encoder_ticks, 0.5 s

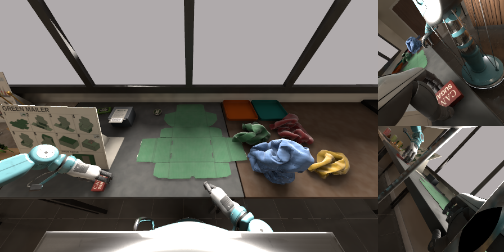R joints -18 41 -48 118 -61 -21 77, 261 -87 841, 41 29 -87, 71 50 50, 28, tips 16 18 106, 16 77 107, 6 44 74. L joints 17 75 -45 91 116 -58 -100, 306 396 866, 0 0 -100, -1 100 0, 48, tips 15 -15 124, 21 -78 125, 4 -78 125. Torso joints 398. Base. Head 0 49. Camera 118 0 1452, 66 0 -75, 0 -100 0
1848,2513,1499,3387,1353,1804,2921,28,16,18,106,16,77,107,6,44,74,2240,2905,1532,3083,3371,1383,913,48,15,-15,124,21,-78,125,4,-78,125,398,0,0,2048,2049,2602

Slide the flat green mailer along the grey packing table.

1848,2513,1499,3387,1353,1804,2921,28,16,17,106,16,77,107,6,44,75,2240,2905,1532,3082,3371,1383,913,67,15,-6,124,21,-87,125,4,-88,125,398,0,0,2048,2051,2602
